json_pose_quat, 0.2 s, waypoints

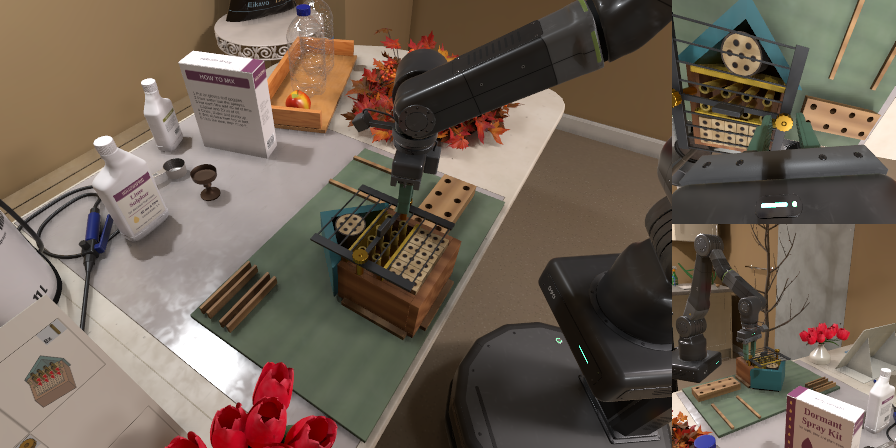R 458 -179 159, 0 0 -100, -35 -94 0, 34. Camera 610 354 671, -3 -69 -73, -100 7 -2
{"arm": {"position": [0.458, -0.179, 0.159], "rotation": [0.000, -0.984, 0.176, 0.000], "gripper": 0.034}}

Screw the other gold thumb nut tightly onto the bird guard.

{"arm": {"position": [0.459, -0.180, 0.159], "rotation": [0.000, -0.998, -0.067, 0.000]}}
